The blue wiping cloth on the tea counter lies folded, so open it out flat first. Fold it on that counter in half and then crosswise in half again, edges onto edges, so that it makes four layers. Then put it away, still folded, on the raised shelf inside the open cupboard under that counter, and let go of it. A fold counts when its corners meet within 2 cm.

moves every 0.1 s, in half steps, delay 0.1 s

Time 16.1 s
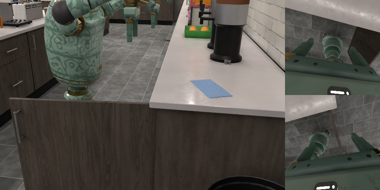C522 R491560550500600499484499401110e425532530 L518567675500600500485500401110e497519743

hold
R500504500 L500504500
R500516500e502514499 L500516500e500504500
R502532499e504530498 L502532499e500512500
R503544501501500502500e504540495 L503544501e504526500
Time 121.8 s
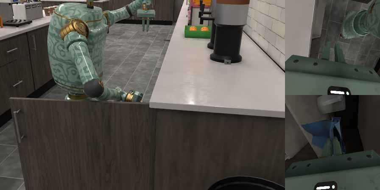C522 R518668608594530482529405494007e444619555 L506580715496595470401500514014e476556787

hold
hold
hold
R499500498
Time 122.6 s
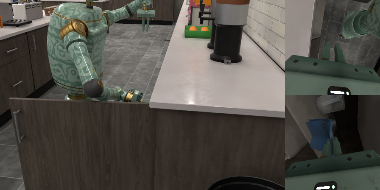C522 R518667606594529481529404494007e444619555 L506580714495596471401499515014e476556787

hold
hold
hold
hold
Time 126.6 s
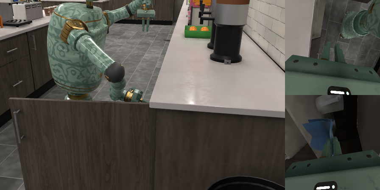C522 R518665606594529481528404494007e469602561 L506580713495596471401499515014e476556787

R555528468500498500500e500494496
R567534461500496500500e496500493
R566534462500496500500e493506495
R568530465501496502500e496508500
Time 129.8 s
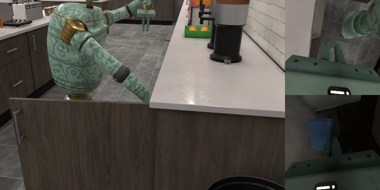C522 R575685589592536485536407494007e475612589 L506580713495596471401499515014e476556787

R472530506
R461536508
R458532507499500503500
R454528507501500506500
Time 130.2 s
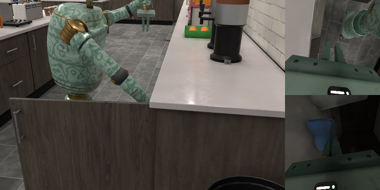C522 R569691590592537485536407494007e472615589 L506580713495596471401499515014e476556787

R451526506502500508500
R449526507500498509500
R452528508501500511500
R452528508503500514500
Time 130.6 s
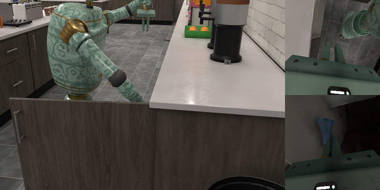C522 R559697592590542486542409494007e470615582 L506580713495596471401499515014e476556787

R454530507502500517500
R455532506503500521500
R458534507505500527500
R460536506506500531500
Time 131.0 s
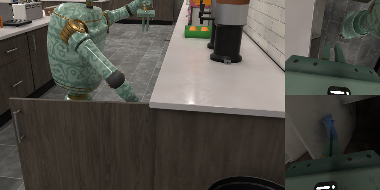C522 R549703593583554486554416492007e468615577 L506580713495596471401499515014e476556787

R463534507506500531500
R475522504504500520500
hold
hold
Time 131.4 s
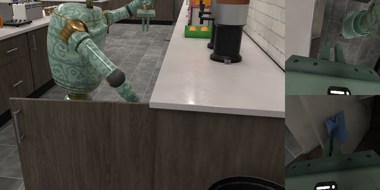C522 R543709594572568488567427489007e469613575 L506580713495596471401499515014e476556787

hold
R500496500500500500510
R500494500500500500513
R497494499
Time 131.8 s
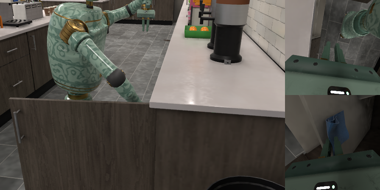C522 R543709594572568489567427489020e469612574 L506580713495596471401499515014e476556787

R493494499
R485494501
R477494504
R469492506
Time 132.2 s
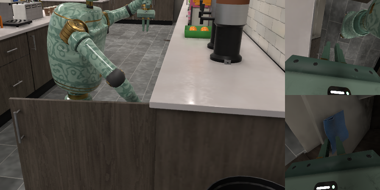C522 R540708594572568488567427489020e468612571 L506580713495596471401499515014e476556787

R463490507500500500503
R465480510
R468468513
R476452518
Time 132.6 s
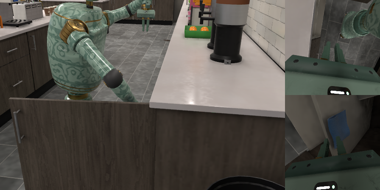C522 R533703596572568488567427489023e466610565 L506580713495596471401499515014e476556787

R478440523
R479434525e503468473
R479432525
R481434524
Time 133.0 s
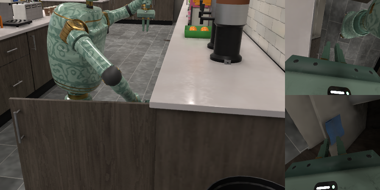C522 R528692601572568489567427489023e466605560 L506580713495596471401499515014e476556787

R483438523
R490462515
hold
R500498500
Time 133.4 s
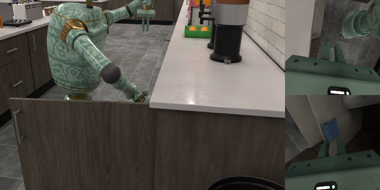C522 R525682604572568488567427489023e465601556 L506580713495596471401499515014e476555787

hold
R500498500
hold
hold
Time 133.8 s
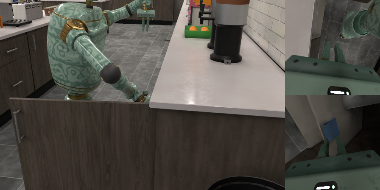C522 R526682604572568488567427489023e465601556 L506580713495596471401499515014e476555787

hold
hold
hold
hold
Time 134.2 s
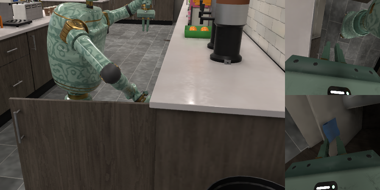C522 R526682604572568488567427489023e465601556 L506580713495596471401499515014e476555787

hold
hold
hold
hold
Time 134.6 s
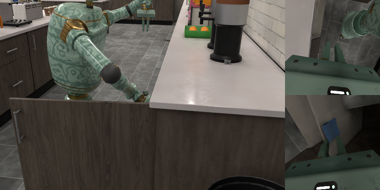C522 R526682604572568488567427489023e465601556 L506580713495596471401499515014e476555787

hold
hold
hold
hold
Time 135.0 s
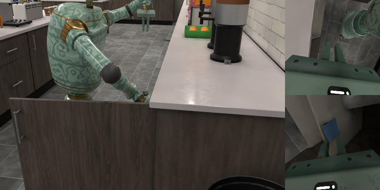C522 R526682604572568488567427489023e465601556 L506580713495596471401499515014e476555787

done
